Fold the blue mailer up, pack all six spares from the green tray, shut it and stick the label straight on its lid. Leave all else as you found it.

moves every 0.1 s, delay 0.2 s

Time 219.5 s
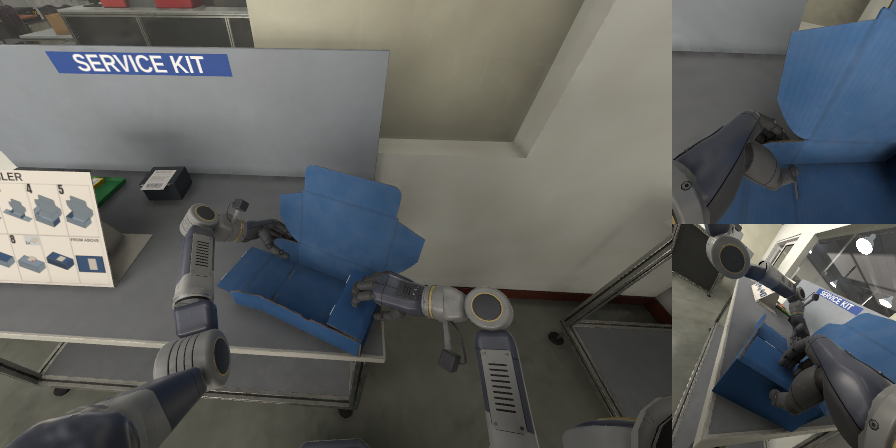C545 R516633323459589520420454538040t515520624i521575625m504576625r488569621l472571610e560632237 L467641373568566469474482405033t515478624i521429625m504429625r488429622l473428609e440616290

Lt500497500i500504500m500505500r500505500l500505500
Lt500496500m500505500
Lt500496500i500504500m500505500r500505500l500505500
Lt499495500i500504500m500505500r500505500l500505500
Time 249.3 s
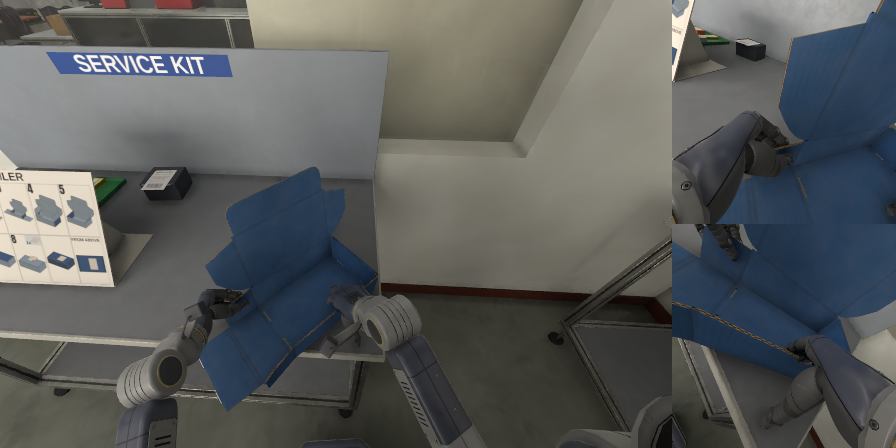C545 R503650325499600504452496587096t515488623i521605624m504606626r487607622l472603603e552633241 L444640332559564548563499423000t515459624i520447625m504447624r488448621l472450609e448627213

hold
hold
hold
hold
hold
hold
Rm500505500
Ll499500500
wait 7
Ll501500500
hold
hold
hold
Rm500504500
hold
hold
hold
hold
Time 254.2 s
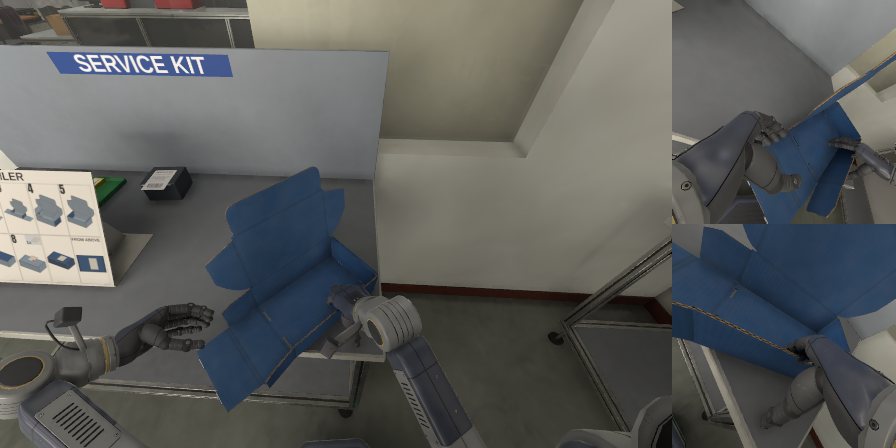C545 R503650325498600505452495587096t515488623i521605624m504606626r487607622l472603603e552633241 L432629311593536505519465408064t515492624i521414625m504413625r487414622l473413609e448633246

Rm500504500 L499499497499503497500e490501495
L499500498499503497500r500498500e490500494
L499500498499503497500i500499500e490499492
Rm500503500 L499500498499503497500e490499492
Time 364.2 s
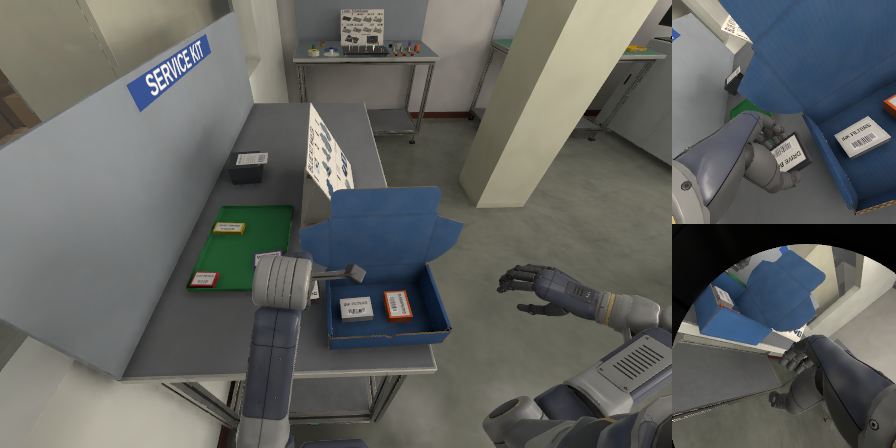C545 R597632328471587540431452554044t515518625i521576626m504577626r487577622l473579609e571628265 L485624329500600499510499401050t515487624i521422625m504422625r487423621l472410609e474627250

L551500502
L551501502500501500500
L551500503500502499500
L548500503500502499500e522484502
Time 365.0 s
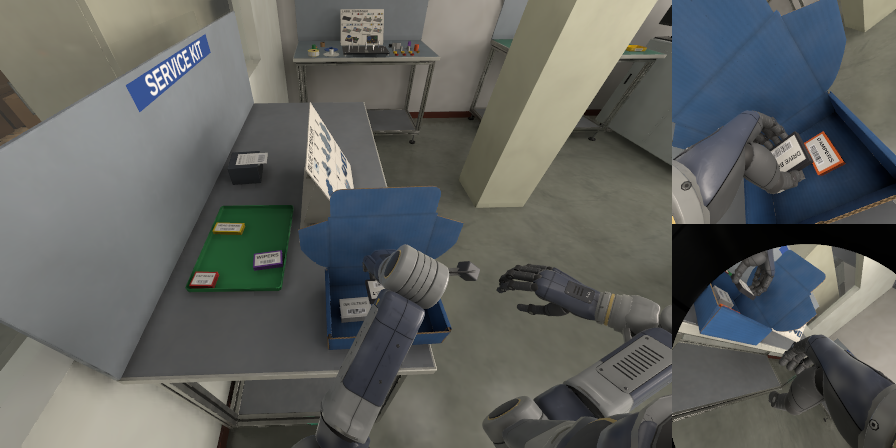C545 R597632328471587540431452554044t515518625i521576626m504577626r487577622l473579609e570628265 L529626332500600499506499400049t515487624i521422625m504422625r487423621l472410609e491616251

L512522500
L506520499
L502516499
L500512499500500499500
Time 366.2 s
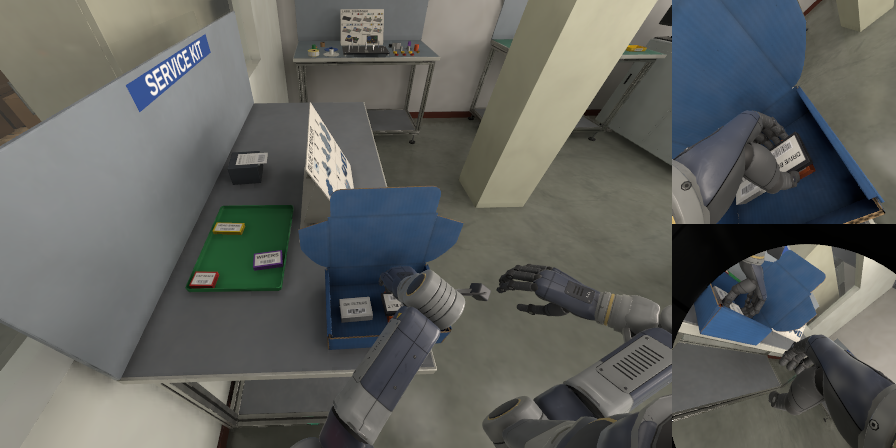C545 R597632328471587540431452554044t515518625i521576626m504577626r487577622l473579609e570628265 L538641332500600499506499400050t514487625i521422625m504422625r488422622l473410609e490618251

Lt500495500i500502500m500502500r500501500
L499500499t500501500i500499500m500499500r500499500l500499500
Lt500502500i500498500m500498500r500498500l500498499
L499500499t500503500i500497500m500497500r500496500l500496499
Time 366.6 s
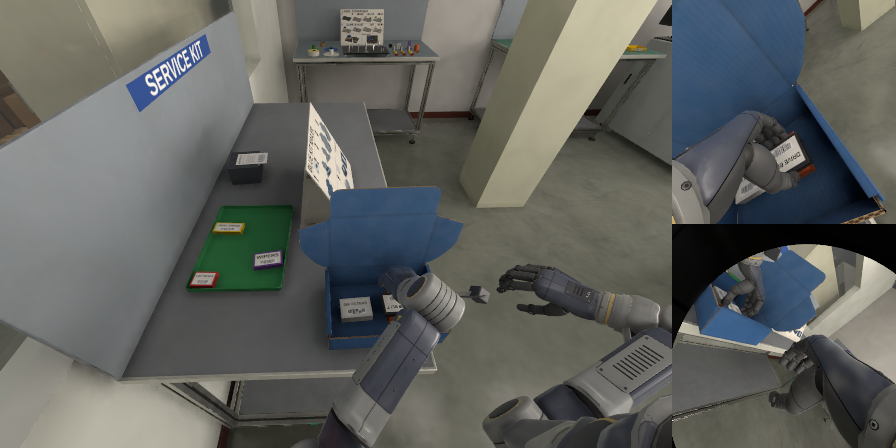C545 R597632328471587540431452554044t515518625i521576626m504577626r487577622l473579609e570628265 L538642332499600500506500400052t514489625i521421625m504421626r488421622l473410609e489618250

Lt500504500i500496500m500496500r500495500l500495498
Lt501508500i500491500m500490500r500490500l499492497
Lt501505500i500492500m500492500l500496498
Ll500499500
Ll500503501
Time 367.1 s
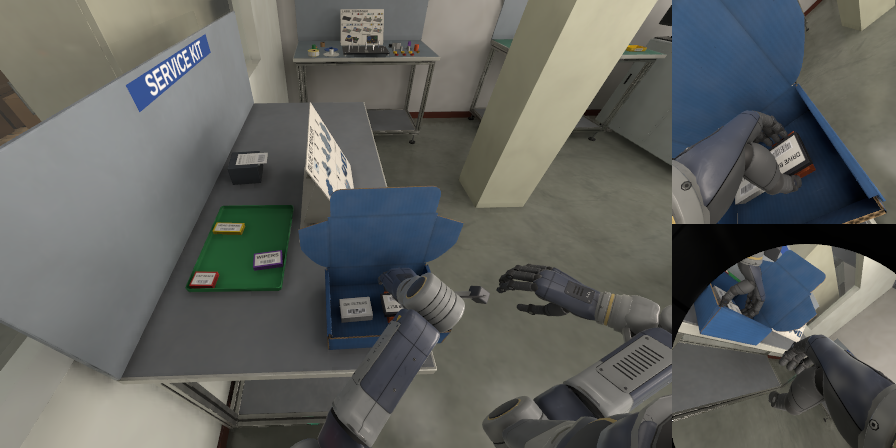C545 R597632328471587540431452554044t515518625i521576626m504577626r487577622l473579609e570628265 L538643332499600500506500400066t514495625i521414625m504414626r488413622l472403606e489618250

Ll500505502
hold
Ll500504502
Ll500502501
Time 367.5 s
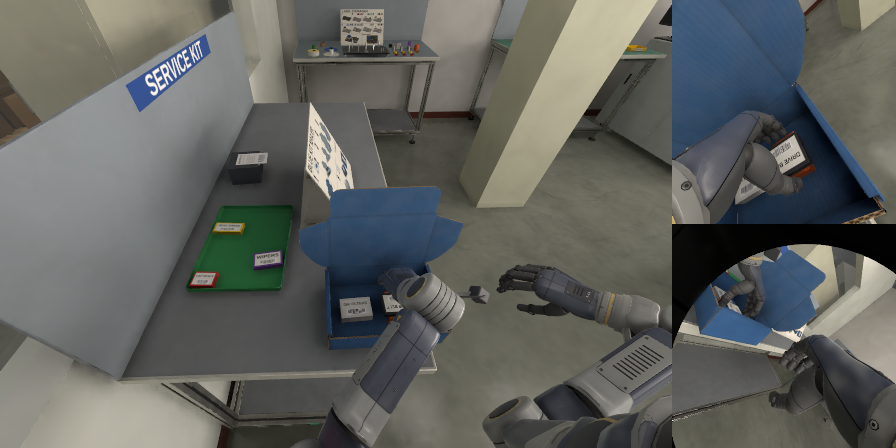C545 R597632328471587540431452554044t515518625i521576626m504577626r487577622l473579609e570628265 L537643332499600500506500400070t514496625i521411625m504411626r488410622l472407608e489618250

Ll500501500
L499498499
L500493499l500499500
L500485499
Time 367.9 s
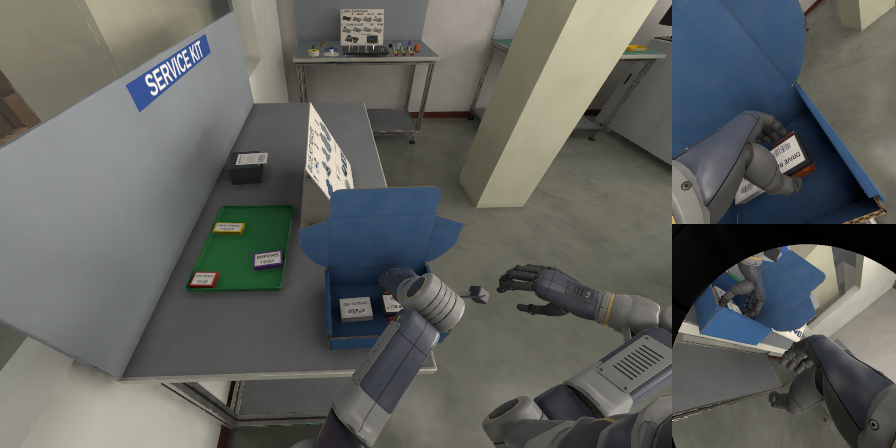C545 R597632328471587540431452554044t515518625i521576626m504577626r487577622l473579609e570628265 L537643332499600500506500400070t514496625i521411625m504411626r488410622l473411609e489618250

L497476499
L493470499
L482471498e505496500
L470476498
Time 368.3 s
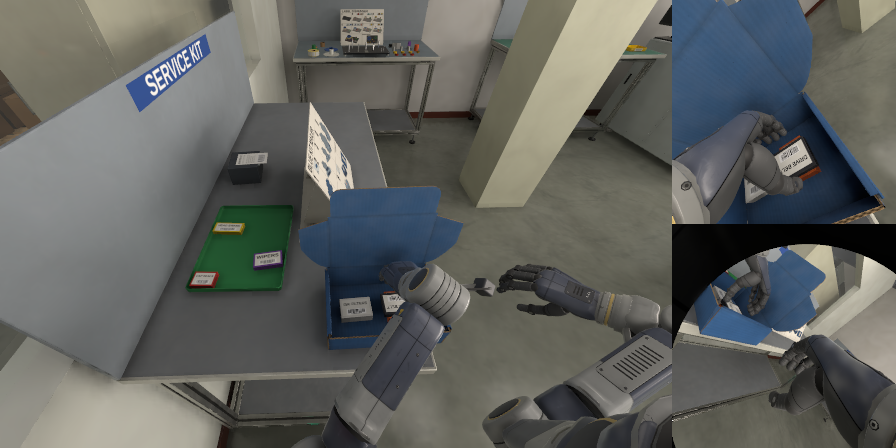C545 R597632328471587540431452554044t515518625i521576626m504577626r487577622l473579609e570628265 L537635332499600500506500400070t514496625i521411625m504411626r488410622l473409609e491617251

L458486497499501500500
L451494497
L448498498500500500500
L447499497
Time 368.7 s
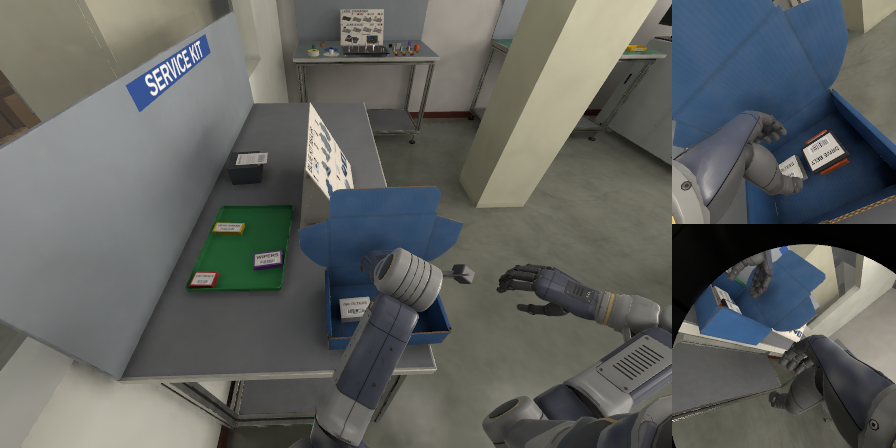C545 R597632328471587540431452554044t515518625i521576626m504577626r487577622l473579609e570628265 L522626332500600500505500400070t514496625i521411625m504411626r488410622l472409608e489618251

L447499496e481512497
L448498496e483510497
L449498495
L449499495
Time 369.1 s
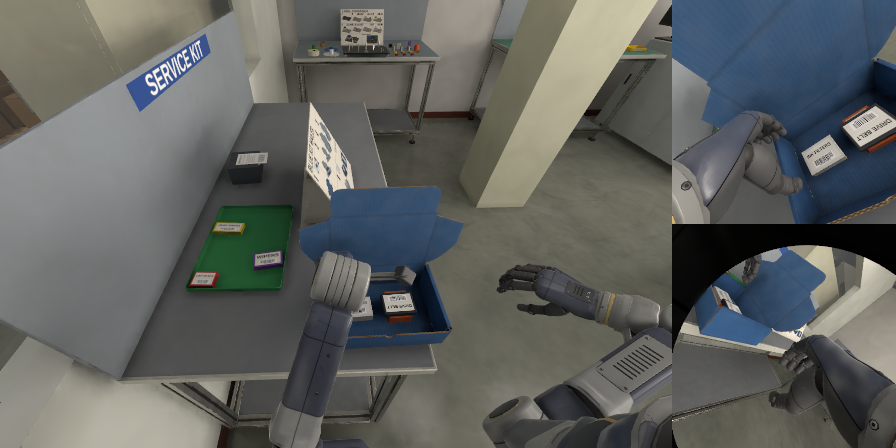C545 R597632328471587540431452554044t515518625i521576626m504577626r487577622l473579609e571628265 L500626331500600500505500400070t514496625i521411625m504411626r488410622l472409608e480624249

L450500499500499499500
L450500504500498498500i500499500m500499500l500499500
L452501512500497497500
L454503519500496495500t501501500r500499500e504496517
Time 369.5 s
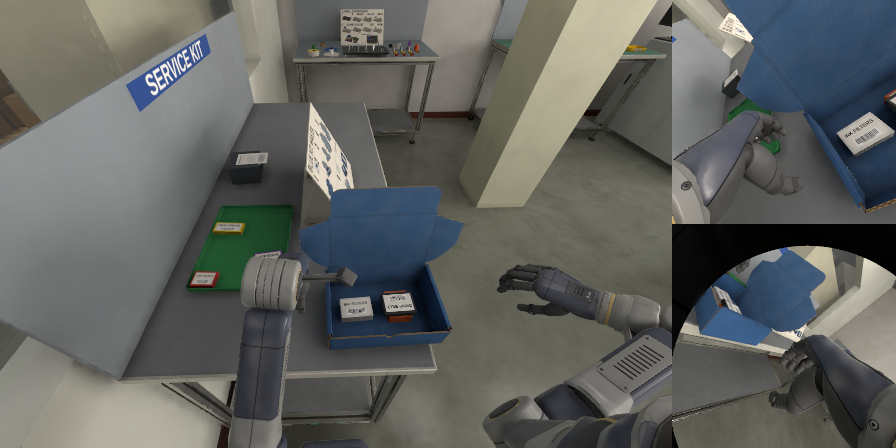C545 R597632328471587540431452554044t515518625i521576626m504577626r487577622l473579609e571628266 L478625330501600500506500400070t514496625i521411625m504411626r488410622l472409608e471628249

L455503524501496494500
L456503527501495494500
L464507532501496495500
L476513537501497496500
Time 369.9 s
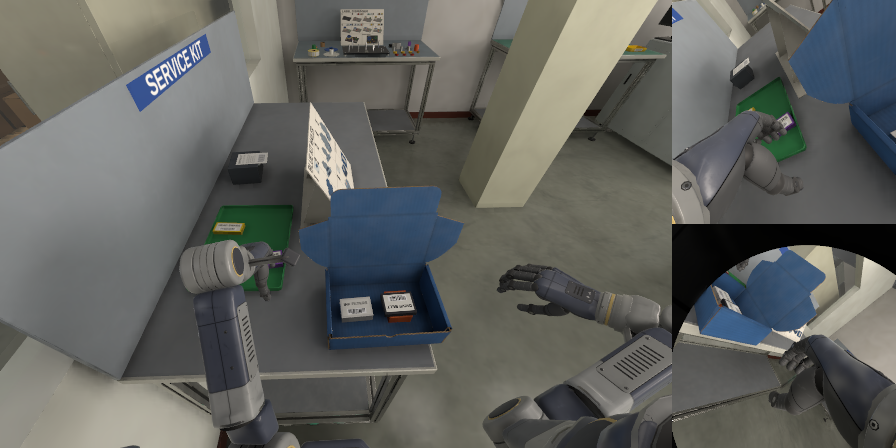C545 R597632328471587540431452554044t515518625i521576626m504577626r487577622l473579609e571628265 L458627340509600500512499401071t515497625i521410625m504410626r488409622l473409609e472627257

L489517540
L498519541
L501521536e503491516
L501522529
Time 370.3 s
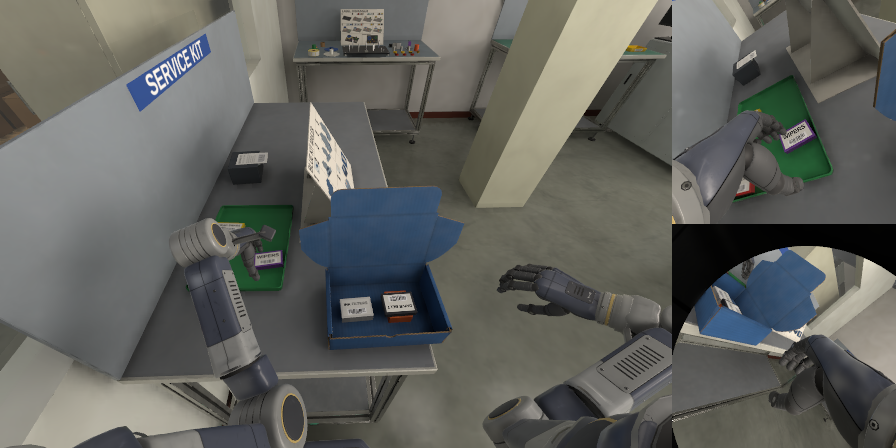C545 R598632328471587540431452554044t515518625i521576626m504577626r487577622l473579609e571628265 L449633357514599501515498401072t515497625i521410625m504410626r488409622l473409609e473622270

L501521520
L502519512
L501516505
L500513500
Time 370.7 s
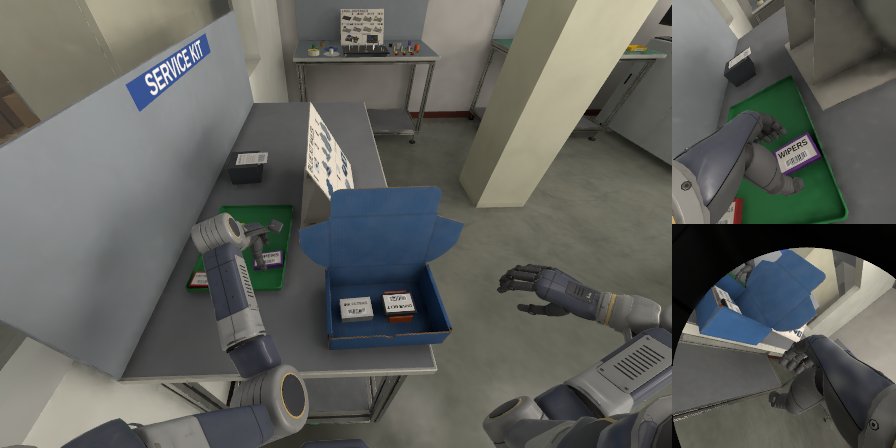C545 R598632328471587540431452554044t515518625i521576626m504577626r487577622l473579609e571628265 L450642368514599501515499401072t515497625i521410625m504410626r488409622l473409609e473619275

L499510499501500500500
L500507499
hold
hold
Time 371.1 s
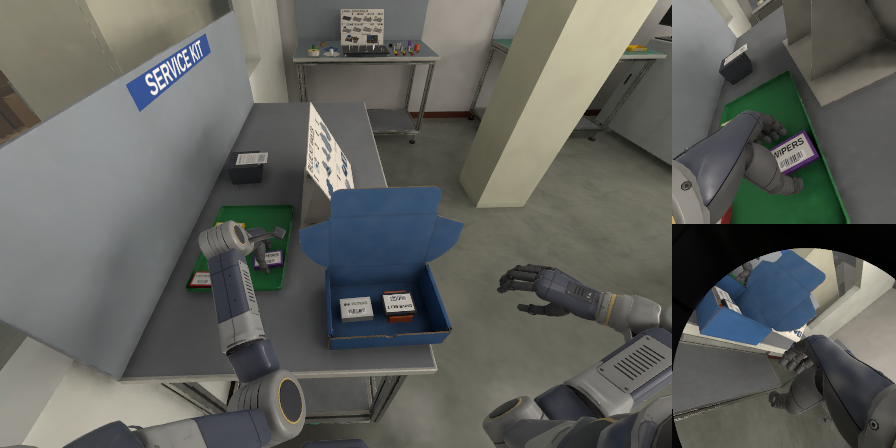C545 R598632328471587540431452554044t515518625i521576626m504577626r487577622l473579609e571628265 L450648369514599502515500401072t515497625i521410625m504410626r488409622l473409609e472620274

L499500499
hold
Lt500497500i500504500m500504500r500503500l500504501
L498500499t500496500i500505500m500505500r500504500l500505501
Li500505500m500505500r500504500l500504500
Lt500496500i500505500m500505500r500504500l499499499
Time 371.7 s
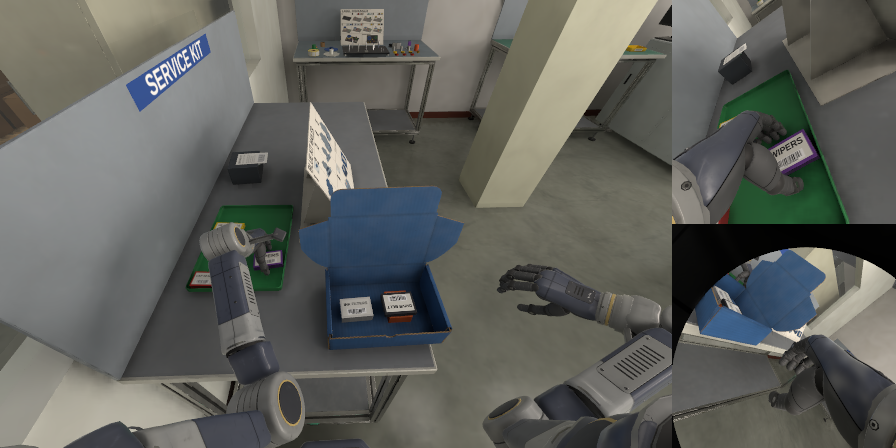C545 R598632328471587540431452554044t515518625i521576626m504577626r487577622l473579609e571628265 L450648369514599502515500401071t515496625i521411625m504411626r488410622l473410609e472621273

Lt500496500i500505500m500505500r500505500l499497498
Lt500496500i500505500m500505500r500505500l499497498
Lt500496500i500505500m500505500r500505500l499492498
Lt500496500i500505500m500505500r500505500
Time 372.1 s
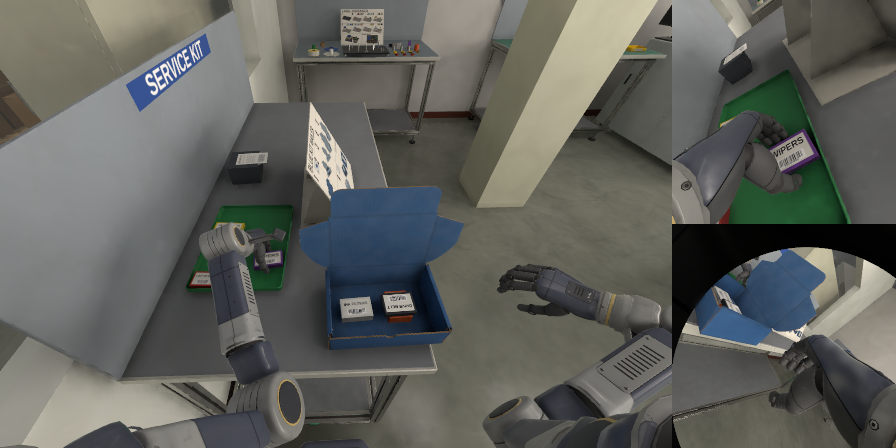C545 R598632328471587540431452554044t515518625i521576626m504577626r487577622l473579609e571628265 L450648369514599502515500401059t515491625i521418625m504417625r488416622l474417611e471621274

Lt500496500i500505500m500505500r500505500
Lt500496500i500505500m500505500r500505500
Lt499500500i500501500m500505500r500505500
Lm500501500r500506500
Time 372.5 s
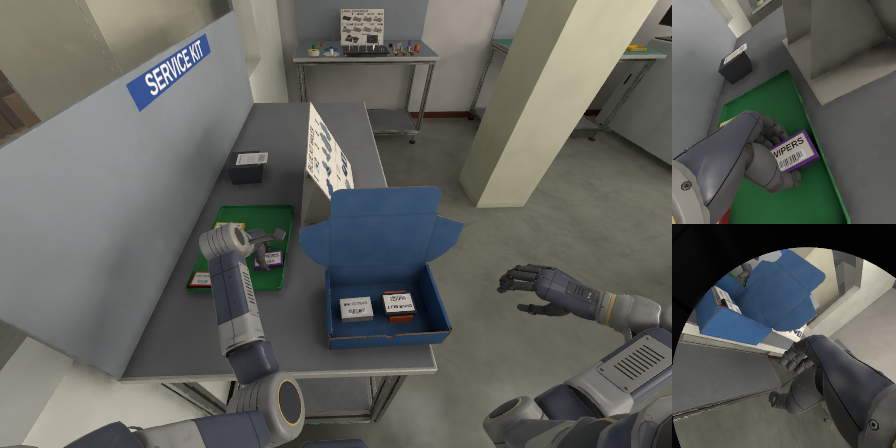C545 R598632328471587540431452554044t515518625i521576626m504577626r487577622l473579609e571628265 L450648369514599502515500401049t515487625i521424625m504423625r488422622l473410609e471621274

Lt500493499i500503499m500501499
Lt501484498i500507499m500502499r500502499
L498498498t501481497i500509499m500504499r500504499l500501500
L498497497500499500500
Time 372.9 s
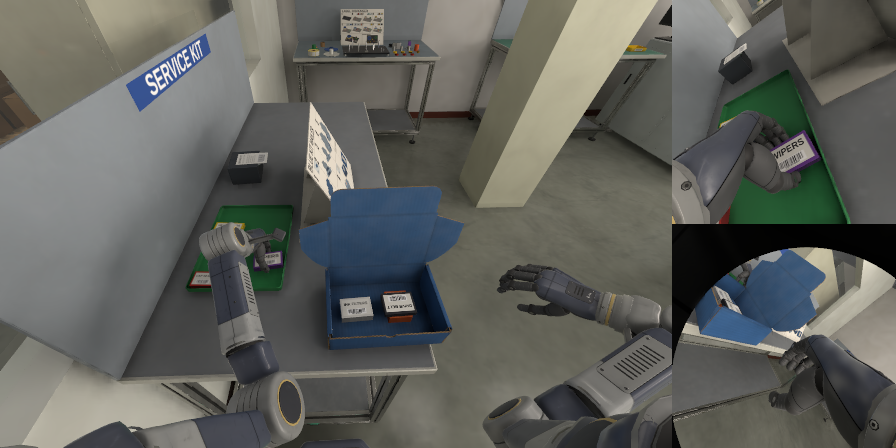C545 R598632328471587540431452554044t515518625i521576626m504577626r487577622l473579609e571628265 L450648369514599502515500401048t515488625i521425625m504425625r488427622l473410609e471621274

Lt500482497i499511498m500506499r500504499
Ll500502500
hold
Lt499482497
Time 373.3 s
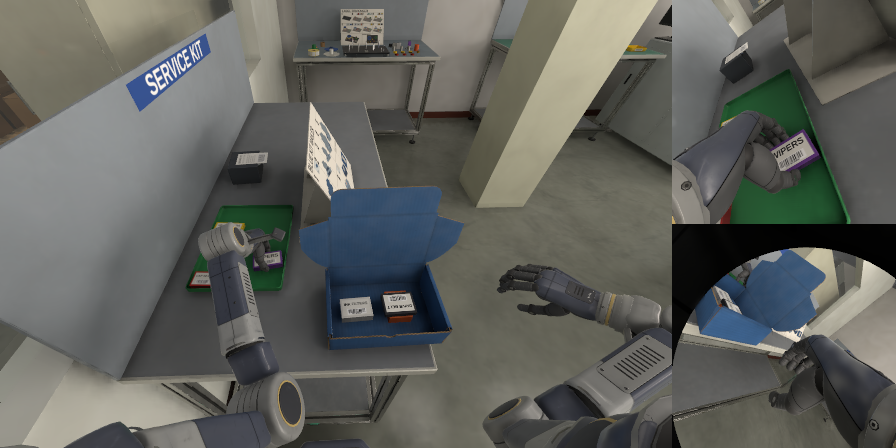C545 R598632328471587540431452554044t515518625i521576626m504577626r487577622l473579609e571628265 L449648369514599502516500401045t516485624i521425626m504426625r487427622l473411609e472621273

hold
Ll500502500
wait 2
L499495499
L499490499t498482497l500502500
L499486498
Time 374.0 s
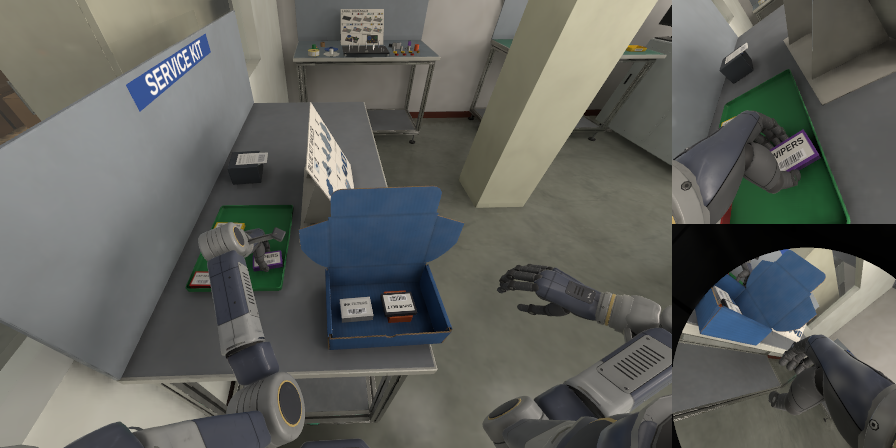C545 R598632328471587540431452554044t515518625i521576626m504577626r487577622l473579609e571628265 L449648369514599502516499401045t516486624i521426625m504426625r487427622l473415609e472621273

L499483497
L500478491501501500500
L499473484i500510498l500501500
L498474474e505500496
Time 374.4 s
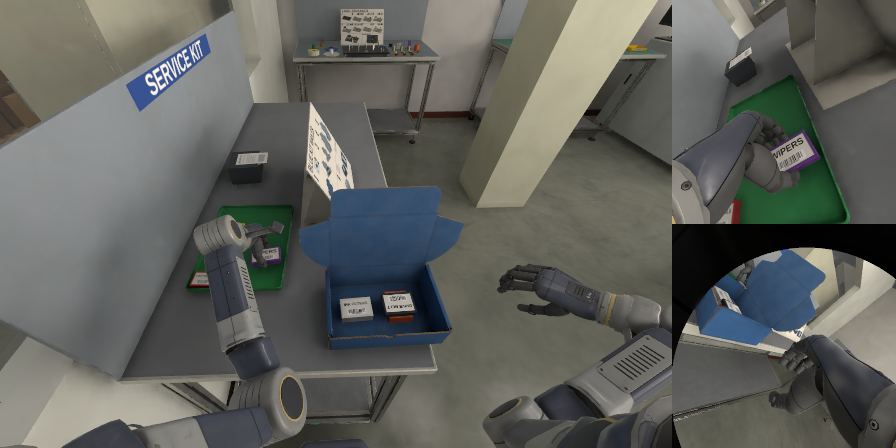C545 R598632328471587540431452554044t515518625i521576626m504577626r487577622l473579609e571628265 L449641368513599502516500401045t515486624i521426625m504426625r487427622l473417609e472620275

L498476466499501499500
L501480459499502499500l500502500
L505484456500502500500
L515489458500502500500
